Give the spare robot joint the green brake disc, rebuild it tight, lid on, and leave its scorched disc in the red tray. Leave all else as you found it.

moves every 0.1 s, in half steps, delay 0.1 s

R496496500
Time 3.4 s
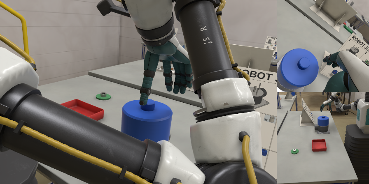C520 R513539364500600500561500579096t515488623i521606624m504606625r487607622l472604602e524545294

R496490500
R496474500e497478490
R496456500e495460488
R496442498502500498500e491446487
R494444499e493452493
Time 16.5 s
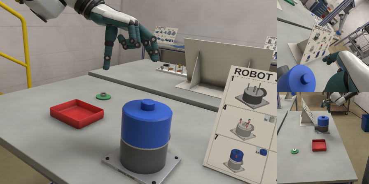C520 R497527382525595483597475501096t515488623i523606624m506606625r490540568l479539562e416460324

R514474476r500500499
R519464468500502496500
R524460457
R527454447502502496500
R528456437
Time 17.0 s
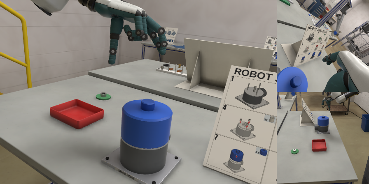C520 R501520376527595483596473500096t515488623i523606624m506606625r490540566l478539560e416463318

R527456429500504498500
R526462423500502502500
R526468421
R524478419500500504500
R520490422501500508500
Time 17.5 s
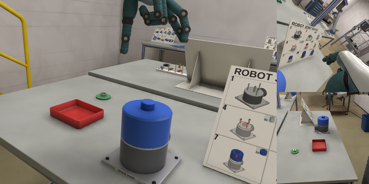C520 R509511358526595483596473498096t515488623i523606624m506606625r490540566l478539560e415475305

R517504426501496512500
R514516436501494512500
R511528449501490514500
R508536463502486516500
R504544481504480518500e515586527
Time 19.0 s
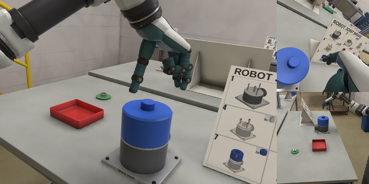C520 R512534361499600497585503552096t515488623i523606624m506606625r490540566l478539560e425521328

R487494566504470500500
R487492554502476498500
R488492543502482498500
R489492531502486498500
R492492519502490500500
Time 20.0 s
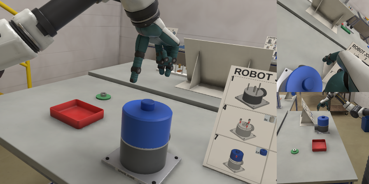C520 R509533379499600500568501574096t515488623i523606624m506606625r490540566l478539560e426521343

R494528499500514498500t500512501i501485501m500488500
R494546501500520498500t500513501i500487500m500488500
R496550500502522498500t500512500i500490500m500488500
R498552502502520500500t500506500i500495500m500489500
R498546502500512500500t500505500i500495500m500495500
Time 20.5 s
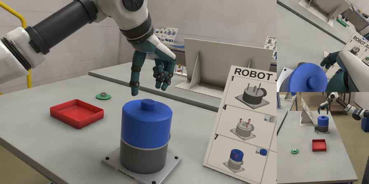C520 R509543379500600500577500563069t515504624i524587625m506589625r490540566l478539560e424527337

R496540502500506500500i500499500
R498530498t501517499i499492500m500494499r500501499l500500498
R498514496t500503500i500499500m500498500r500501500l500500499
Rt501515499i499492500m500491499r500500499l501500499
Rt499494500i500504500m500502500r500500501l501500501
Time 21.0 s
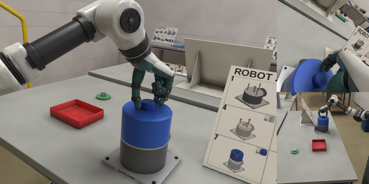C520 R509551379500600500580500560052t516515624i523581625m506582625r490541566l478539559e422532335

R496496500
Ri501505500
hold
R496500500
R494504503500498500500
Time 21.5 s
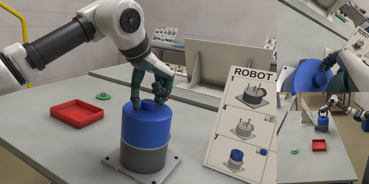C520 R509551379500600500580500560059t515510624i524584626m506584625r490540566l479539560e422532334

R492506503
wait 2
Rt501503501i500499500m500499501
Rt501507501i500495500m500495501
Rt501506500m500495500
Rt501504500i500495500m500495500
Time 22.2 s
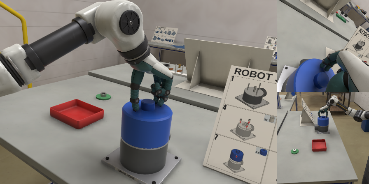C520 R509552380500600500579500561057t514511625i524583626m506583626r490540566l479539560e422532334

Rt501503500i500495500m500494500
R498500500t501504500i500495500m500495500
Ri500495500m500495500
Ri500494500m500495500
R498500500500500500500t500505500i500494500m500495500
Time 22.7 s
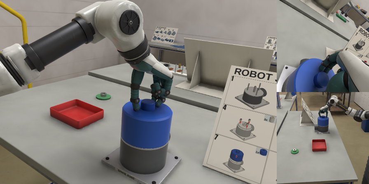C520 R509552379500600500579500561047t515513625i524574626m506575625r490540566l479539560e422532334

Rt500506500i500494500m500495500
Ri500494500m500495500
Rt500506500i500494500m500495500
R496500500t500507500i500494500m500500499
R496498500t500507499i500499499
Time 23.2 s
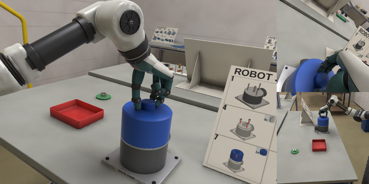C520 R509552380500600500579500561036t515517625i524567626m506569626r490540566l479539560e422532335

Rt500508499
Rt500502499i499497499
Rt502518496i498488497m500492498r500500498l500500498
Rt504532489i497480494m500485494r500500497l500500497
Rt505542483i497476491m499481492
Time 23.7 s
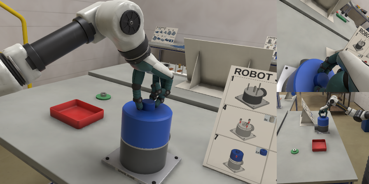C520 R509552380500600500579500561029t515523624i524565625m506568624r490541565l479539559e422532335

Rr500500497l501500497
Rr500500497
Rl501501498
Ri494481493m501482493r500500497l500500498
hold
Ri494481492r500500497l500500498
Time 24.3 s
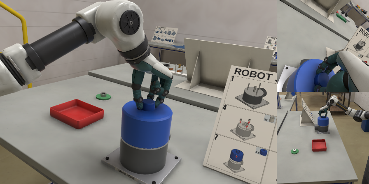C520 R509552380500600500579500561025t515524624i527561625m505567624r490540561l479540555e422532335

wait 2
R498496498m499481492r500501498l500501499
R498494498
R498490496
R498488496t506540483r499501499l500501499
R498482496
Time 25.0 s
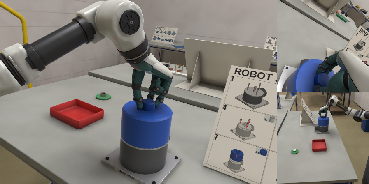C520 R509552380499600500579501561025t515524624i527561625m506568625r490541557l479540552e422532335

R498476496
R498470496i494480491r500502499
R496474500t505536485i494482492m500483492
R496474502t505531489i495484494m500485494l500501500
R498470502t505529490i495485494m500486494
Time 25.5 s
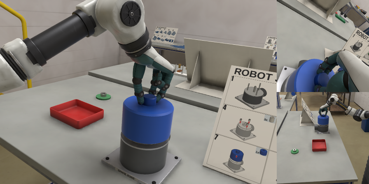C520 R509548379500600500579500561026t515525624i525562625m505568625r490543556l478541551e422531335

R498464498
R496464496t505533488i496482493m501484494l501500500
R494460497t504536485i496480492m501483492
R492454497t504540483i496478491m501481492
R494448499
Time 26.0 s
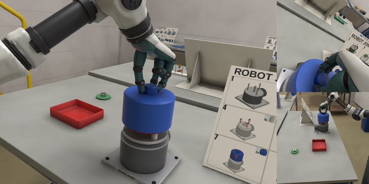C520 R509540379500600500579500561026t515525624i524563625m506568625r490544555l478542551e424528338

R498446500t505539483m500481491
R498444502
R496444500
R494454501
R496468498
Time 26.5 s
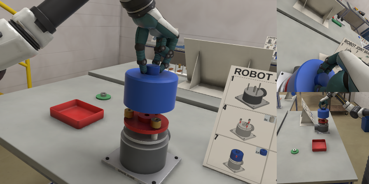C520 R509528379500600500579500561026t515525624i524563625m506568625r490544555l478542551e426522344

R496482498
R496490498
hold
hold
R494496521
R492496541
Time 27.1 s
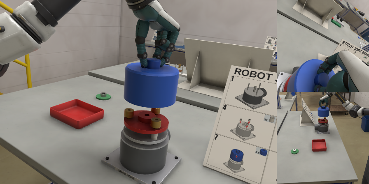C520 R509525379500600500579500561026t515525624i524563625m506568625r490544555l478542551e427520346

R489498566
R488500576
R486500584
R486498584
R486500580
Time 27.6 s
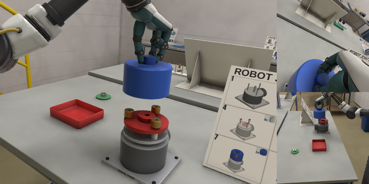C520 R507526397499600500579501561026t515525624i524563625m506568625r490544555l478542551e425520359

R486506578
R490516575
R491526571
R495540567
R496552561
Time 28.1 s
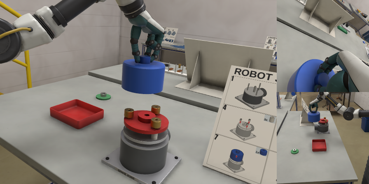C520 R505531416499600500579501561026t515525624i524563625m506568625r490544555l478542551e422518374

R497560553
R499568544
R499572530
R500576518
R501578506
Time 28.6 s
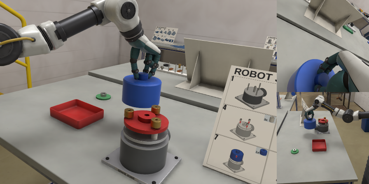C520 R506548427499600500579501561025t515525624i524563625m506568625r490544555l478542551e418521381

R498580500
R496572498
R494566499
R496550498
R496536498
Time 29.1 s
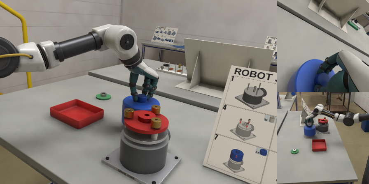C520 R507568428500600500579501561025t515525624i524562625m506568625r490544555l478542551e416529380

R496518498
hold
hold
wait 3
Rt504539483m500480490
R494492497
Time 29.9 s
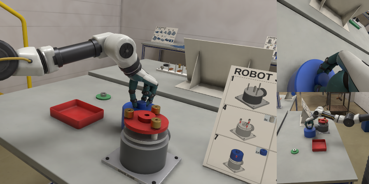C520 R507572428500600500579500561025t515525624i524562625m506568625r490544555l478542551e415530379

hold
hold
hold
hold
R496498500
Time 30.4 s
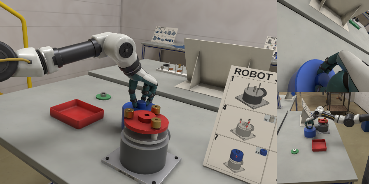C520 R506572427500600500579500561025t513525624i524562625m506568624r490544555l478542551e415531379

R494502501
R494504501t507539484
R496504500
R496504500
R496504500
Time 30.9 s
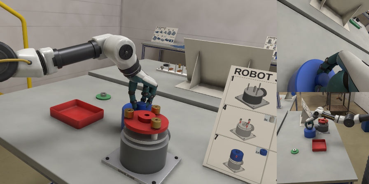C520 R506573428500600500579500561025t513525624i524562625m506568624r490544555l478542551e415531379

R496494498
hold
hold
hold
hold
